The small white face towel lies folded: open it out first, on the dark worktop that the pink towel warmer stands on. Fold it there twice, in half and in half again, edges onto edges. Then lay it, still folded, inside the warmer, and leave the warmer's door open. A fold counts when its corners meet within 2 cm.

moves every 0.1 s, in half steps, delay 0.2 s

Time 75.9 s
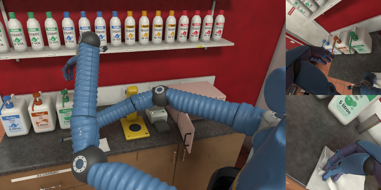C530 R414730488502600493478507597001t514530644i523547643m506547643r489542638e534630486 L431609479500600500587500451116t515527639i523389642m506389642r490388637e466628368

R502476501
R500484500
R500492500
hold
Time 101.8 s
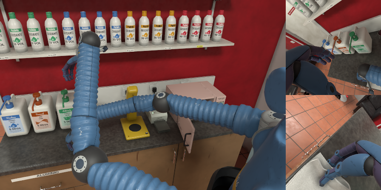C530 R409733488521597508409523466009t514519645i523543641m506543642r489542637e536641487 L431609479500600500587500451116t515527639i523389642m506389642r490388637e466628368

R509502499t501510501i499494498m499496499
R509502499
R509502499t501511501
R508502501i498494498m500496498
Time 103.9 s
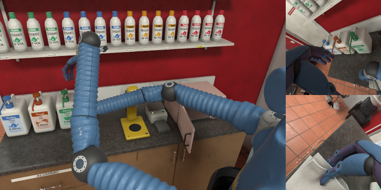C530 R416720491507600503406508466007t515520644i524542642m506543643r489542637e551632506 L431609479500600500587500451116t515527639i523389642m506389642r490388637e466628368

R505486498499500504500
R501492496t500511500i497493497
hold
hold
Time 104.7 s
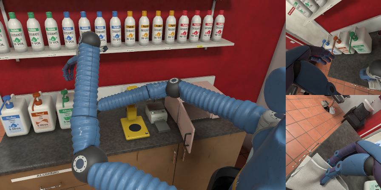C530 R417718491504600501406504466007t515520644i524542643m506543643r489542637e554631508 L431609479500600500587500451116t515527639i523389642m506389642r490388637e466628368

R477544487507500481500
R477544487507500481500
R484534492506500485500
R492522493506500490500
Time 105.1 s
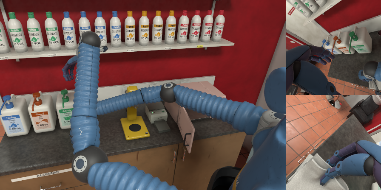C530 R413726490516599505407517466007t514520644i524542643m506543643r489542637e544635498 L431609479500600500587500451116t515527639i523389642m506389642r490388637e466628368

R498512495505500493500
hold
hold
hold
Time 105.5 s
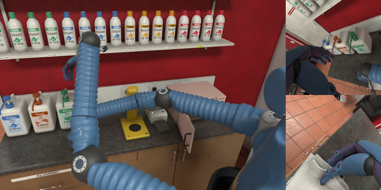C530 R412730489521597507409523467007t514520644i524542643m506543643r489542637e539638492 L431609479500600500587500451116t515527639i523389642m506389642r490388637e466628368

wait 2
R501496498t501508501i499500499m500502499r500506501
Rt501500500i500514500m500514499r500517501
R501496496t500494500i500523500m500523500r500524501
Rt500491499i500522499m500519499r500517500
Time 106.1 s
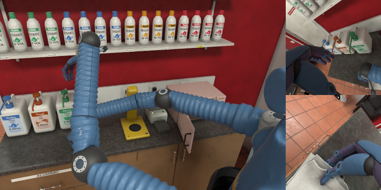C530 R412730489521597508408523467008t514521645i524544643m506545643r489545638e539638492 L431609479500600500587500451116t515527639i523389642m506389642r490388637e466628368

Ri499515500m500514500r500510499
Rt500497500r500506499
Rm500503500
hold
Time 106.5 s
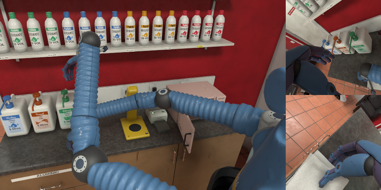C530 R412730489521597508409523467037t515515644i524567642m506566642r489565638e539639492 L431609479500600500587500451116t515527639i523389642m506389642r490388637e466628368

hold
hold
R499494497
hold
R500496496
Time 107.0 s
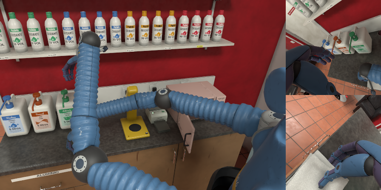C530 R412730489521597508408523467041t515514644i523569643m506569642r489570638e539639491 L431609479500600500587500451116t515527639i523389642m506389642r490388637e466628368

hold
R501496498
R501494498
hold
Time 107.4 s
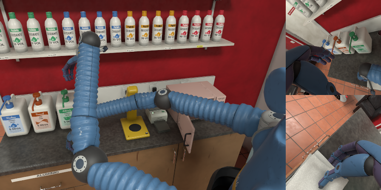C530 R411730489521597508409523467041t515513644i523569643m506569642r489570638e538639491 L431609479500600500587500451116t515527639i523389642m506389642r490388637e466628368

R499496497
R499496497
hold
R501494498
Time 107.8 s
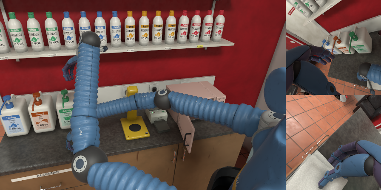C530 R410730489521597508408523467041t515513644i523569643m506569642r489570638e538639490 L431609479500600500587500451116t515527639i523389642m506389642r490388637e466628368

hold
hold
R501496496
hold
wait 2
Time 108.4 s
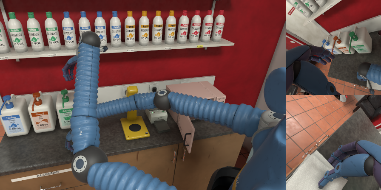C530 R410730489521597508409523467041t515513644i523569643m506569642r489570638e538639490 L431609479500600500587500451116t515527639i523389642m506389642r490388637e466628368

Rt500501500i500498500m500499500r500499500
Rt500504500i500495500m500495500r500495500
Rt500505500i500494500
Rt500505500i500494500m500495500r500495500
Rt500505500i500494500m500495500r500495500
Rt500505500i500494500m500495500r500495500
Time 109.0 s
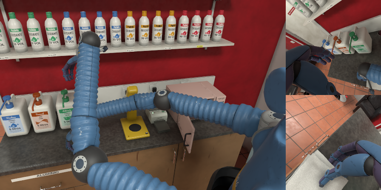C530 R410730489521597508409523467031t515518644i523563643m506564642r489565638e538639490 L431609479500600500587500451116t515527639i523389642m506389642r490388637e466628368

Rt500505500i500494500m500495500r500495500
Rt500505500i500494500m500495500r500495500
Rt500505500i500494500m500495500r500495500
Rt500505500i500494500m500495500r500495500
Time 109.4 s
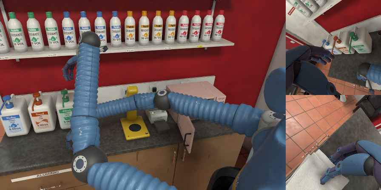C530 R410730489521597508409523467019t515523644i523556643m506558642r489559638e538639490 L431609479500600500587500451116t515527639i523389642m506389642r490388637e466628368

Rt500505500i500494500m500495500r500495500
Rt500505500i500493499m500495500r500495500
Ri500493499m500495500r500495500
Ri500493499m500494500r500495500
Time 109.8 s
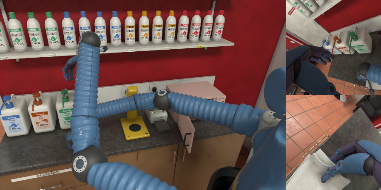C530 R410730489521597508409523467010t515526644i523550643m506552642r489552638e538639490 L431609479500600500587500451116t515527639i523389642m506389642r490388637e466628368

Rt501500500i499493499m500494499r500495500
Ri499497499m500493499r500494500
Rm500493499r500494500
Rt500502500i499496498m500499499
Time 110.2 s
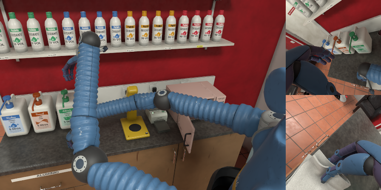C530 R410730489521597508408523467008t515524644i524546644m506548643r489547638e538639490 L431609479500600500587500451116t515527639i523389642m506389642r490388637e466628368

Rt500506500i499493497m500499498
Rt501511500i498491496m500498497
Rt501513500i497491496m499496498
hold
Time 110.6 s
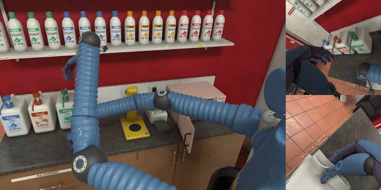C530 R410730489521597508409523467007t515524644i524545643m506547643r489542638e538639490 L431609479500600500587500451116t515527639i523389642m506389642r490388637e466628368

R505494498
Rm500496498
R504494500
R505496498
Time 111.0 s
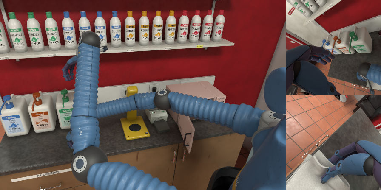C530 R410730489521597508408523467006t514525644i523545643m506547643r489542638e538639490 L431609479500600500587500451116t515527639i523389642m506389642r490388637e466628368

R505494498
R505494498
hold
R505494498
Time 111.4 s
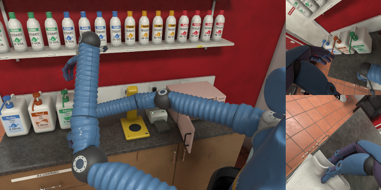C530 R411730490521597508409523467006t514525644i523545643m506547643r489542638e539639491 L431609479500600500587500451116t515527639i523389642m506389642r490388637e466628368

R505494498
hold
R505494498
hold
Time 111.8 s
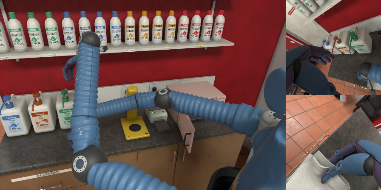C530 R412730490521597508408523467006t514525644i523545643m506547643r489542638e539638492 L431609479500600500587500451116t515527639i523389642m506389642r490388637e466628368

hold
R503496497
hold
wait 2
R505488498499500502500
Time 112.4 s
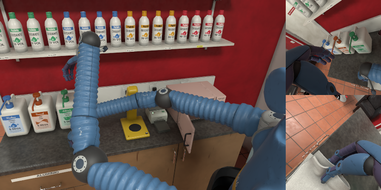C530 R412730490521597508408523467006t514525644i523545643m506547643r489542638e539638492 L431609479500600500587500451116t515527639i523389642m506389642r490388637e466628368

R507482498499500504500e500498500
R512470502500500506500e514488514
R518462503498500510500e523484528
R529460509494500515500
R541464512493500519500
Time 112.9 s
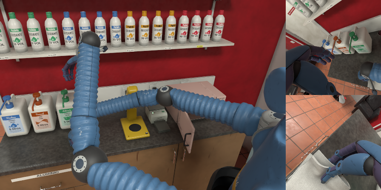C530 R413726490518598507408519466006t514525644i523545643m506547643r489542638e544634498 L431609479500600500587500451116t515527639i523389642m506389642r490388637e466628368

R550468515491500522500
R550474515491500522500
R541482512493500517500
R526486504496500511500
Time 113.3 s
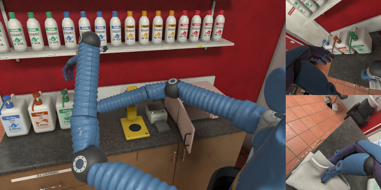C530 R421720493504600502406504466006t514525644i523545643m506547643r489542638e560630513 L431609479500600500587500451116t515527639i523389642m506389642r490388637e466628367

R513492499
R505496498 L498496493
hold
L501496496
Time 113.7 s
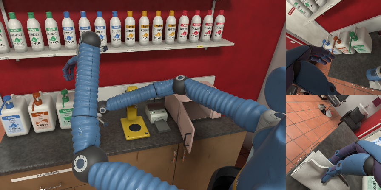C530 R425718495496600499406496466006t514525644i523545643m506547643r489542638e565630517 L431609479500600500587500451116t515527639i523389642m506389642r490388637e466628367

hold
hold
L492504486501504503500e489498483
R501496496e490506492 L480516475503508503500e473498453
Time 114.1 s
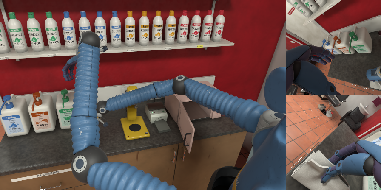C530 R425718495497600499406497466006t514525644i523545643m506547643r489542638e565631517 L431609479500600500587500451116t515527639i523389642m506389642r490388637e466628368

R501496496500500500500 L460534454504512506500e460504420
L448546441508518507500e458526409
L438554433510522508500
R501496496 L437560435510522508500
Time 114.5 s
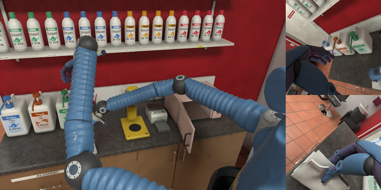C530 R425718495497600499406497466006t514525644i523545643m506547643r489542638e565630517 L425614473496600502583504445116t515527639i523389642m506389642r490388637e459629352

L439560437509522510500e486584426
L442564439511524511500e492588428
L447574443511524511500e496586423
L454582448513524511500e500582418
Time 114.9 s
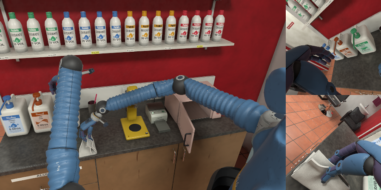C530 R425718494497600499406497466006t514525644i523545643m506547643r489542638e565630517 L412627461490599510572514433116t515527639i523389642m506389642r490388637e455646335

L463592458517524511500
L469598464522524509500
L479604472525524508500
L486606480525522508500
